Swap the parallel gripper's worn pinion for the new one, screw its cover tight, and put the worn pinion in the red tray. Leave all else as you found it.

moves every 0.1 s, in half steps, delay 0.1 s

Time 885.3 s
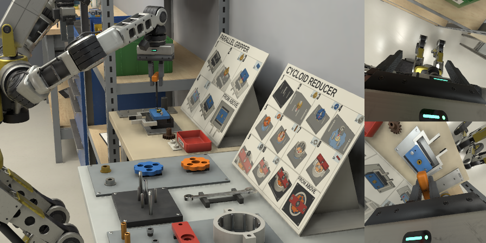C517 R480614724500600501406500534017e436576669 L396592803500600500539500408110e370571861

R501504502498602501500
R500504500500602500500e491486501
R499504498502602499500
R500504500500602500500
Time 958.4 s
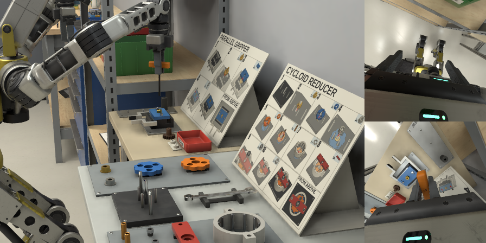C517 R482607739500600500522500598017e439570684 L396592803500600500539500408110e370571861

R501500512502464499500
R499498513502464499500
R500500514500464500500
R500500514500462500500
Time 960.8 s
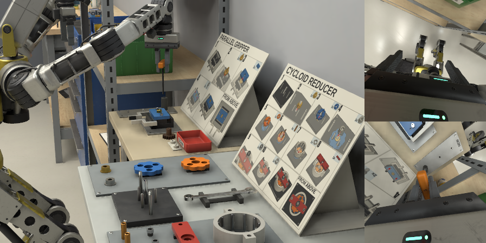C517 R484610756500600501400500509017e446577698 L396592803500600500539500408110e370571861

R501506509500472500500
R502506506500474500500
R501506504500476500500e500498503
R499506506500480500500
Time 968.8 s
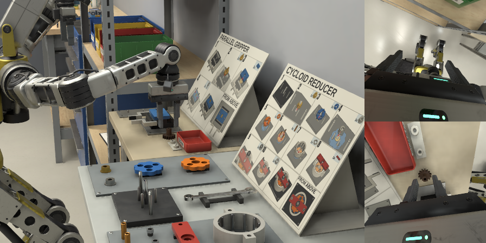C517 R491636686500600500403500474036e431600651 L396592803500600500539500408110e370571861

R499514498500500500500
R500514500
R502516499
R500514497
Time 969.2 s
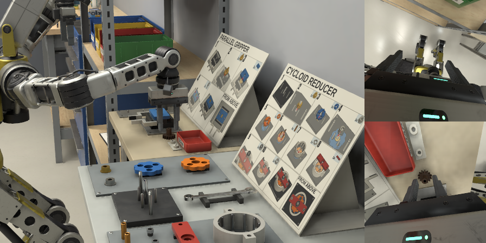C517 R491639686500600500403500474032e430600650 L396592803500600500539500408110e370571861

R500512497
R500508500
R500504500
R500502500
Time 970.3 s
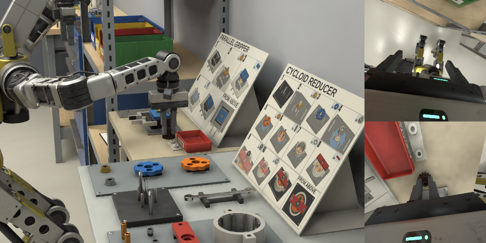C517 R491642686500600500403500474015e430600650 L396592803500600500539500408110e370571861

R502488499
R503476500
R503468500
R505458497
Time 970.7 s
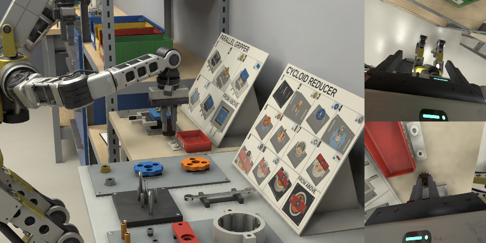C517 R491637686500600500403500474015e431599651 L396592803500600500539500408110e370571861

R511456492
R518462484
R524470475
R530480469
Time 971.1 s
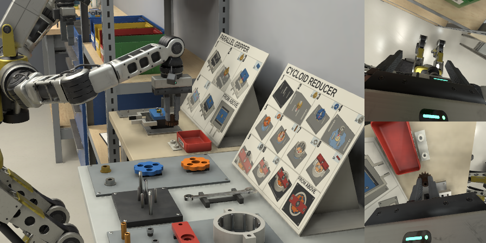C517 R495629682500600500403500474015e433596654 L396592803500600500539500408110e370571861

R533490467
R535496466
R536498465
R536506465
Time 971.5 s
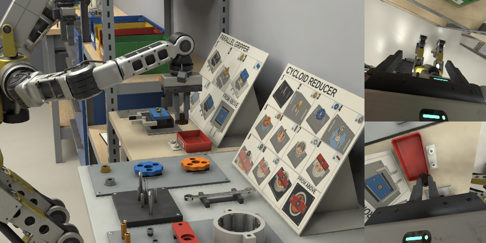C517 R503627675500600500403500474015e436594658 L396592803500600500539500408110e370571861

R534514469
R527526476
R517538483
R509542491
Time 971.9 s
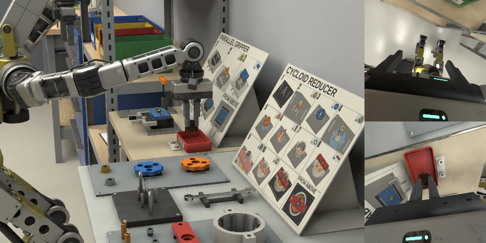C517 R509633669500600500403500474015e439595662 L396592803500600500539500408110e370571861

R504538495
R502526499e497504495
R502514499
R500508500
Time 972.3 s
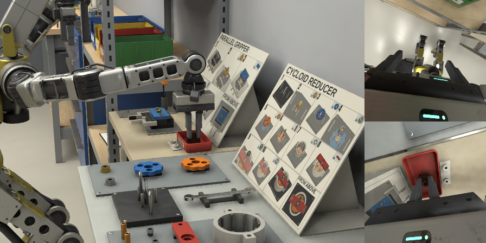C517 R510639669500600500403500474015e439597661 L396592803500600500539500408110e370571861

R500508500
R500506500
R500504500
hold
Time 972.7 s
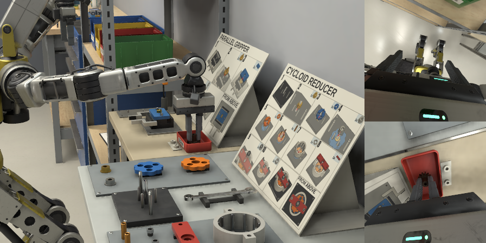C517 R510641669500600500403500474015e439598660 L396592803500600500539500408110e370571861

hold
R500502500500500500517
hold
hold
hold
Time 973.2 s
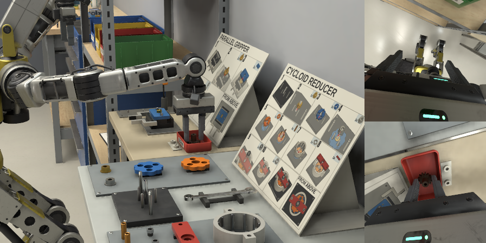C517 R510641669500600500403500474032e439598660 L396592803500600500539500408110e370571861

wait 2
R498492501
R498480501
R498462501
R497446502
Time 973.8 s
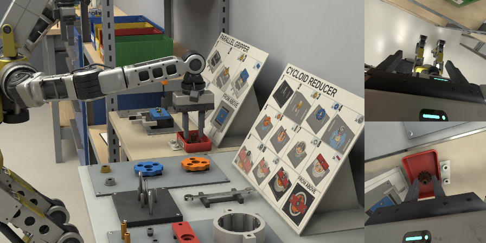C517 R509636669500600500403500474032e439596661 L396592803500600500539500408110e370571861

R492434503
R485432506500500500540
R473438514500500500540
R462450519500500500540
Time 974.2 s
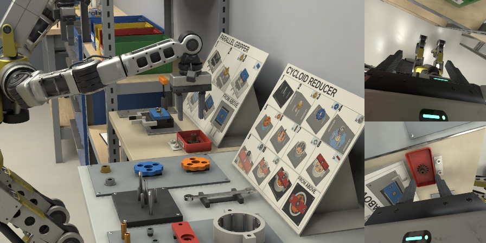C517 R506622671500600500403500474072e438591662 L396592803500600500539500408110e370571861

R450462523500500500537
R442472529
R440480533e470502468
R441488534e469498470
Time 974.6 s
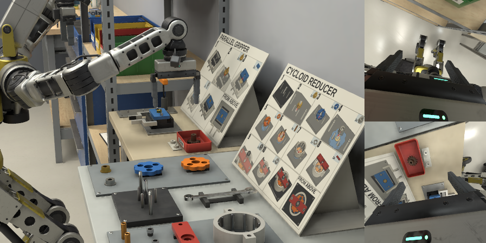C517 R494615677501600500403501474109e432591655 L396592803500600500539500408110e370571861

R437494535e469496473
R435496533e467496474
R440494533e474494481
R448492530e477494485
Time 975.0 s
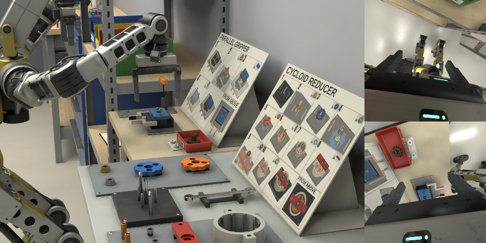C517 R481614683501600500403501474109e426591650 L396592803500600500539500408110e370571861

R462496519e486496490
R476500512e491498494
R489500505
hold
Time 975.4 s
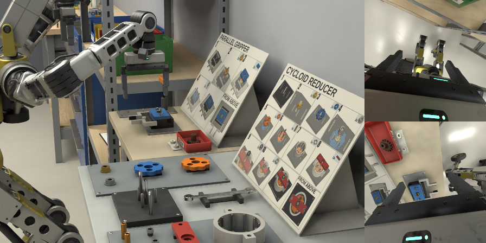C517 R474613687501600500403501474109e422590647 L396592803500600500539500408110e370571861

R500500500
hold
hold
hold
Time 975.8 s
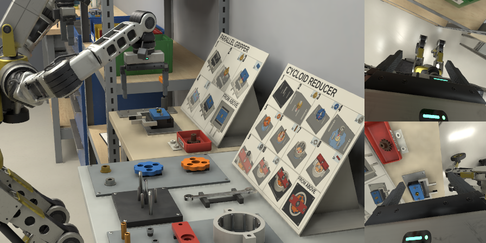C517 R474613687500600500403500474109e423590647 L396592803500600500539500408110e370571861

hold
hold
hold
hold
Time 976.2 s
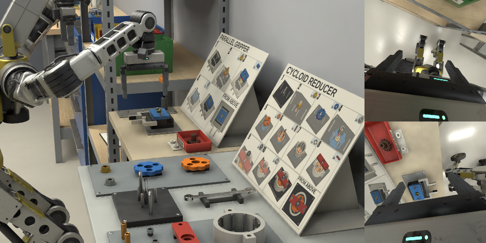C517 R474613687500600500403500474109e423590647 L396592803500600500539500408110e370571861

done
